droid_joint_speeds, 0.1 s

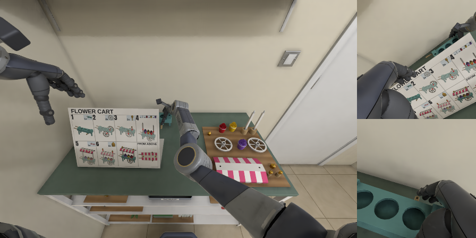R joints -32 73 62 25 -36 -40 11, 741 100 77, 8 47 -88, 100 -4 7, 96, tips 15 -12 123, 21 106 124, 4 106 125, -13 107 122, -28 104 102. L joints 67 100 -31 103 90 -115 36, 392 301 414, 0 0 -100, -100 0 0, 96, tips 15 12 123, 21 -106 124, 4 -106 125, -13 -107 122, -28 -104 102. Torso joints 538. Base. Head 0 41. Camera 118 2 607, 75 0 -66, 0 -100 0

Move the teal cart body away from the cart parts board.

[0.02, 0.01, -0.01, -0.06, -0.02, 0.03, 0.04, 0.00, 0.000, 0.000, 0.000, 0.000, 0.000, 0.000, 0.000, 0.000, 0.000, 0.000, 0.000, 0.000, 0.000, 0.000, 0.000, 0.00, 0.00, 0.00, 0.00, 0.00, 0.00, 0.00, 0.00, 0.000, 0.000, 0.000, 0.000, 0.000, 0.000, 0.000, 0.000, 0.000, 0.000, 0.000, 0.000, 0.000, 0.000, 0.000, 0.000, 0.000, 0.000, 0.00, 0.00, 0.00]
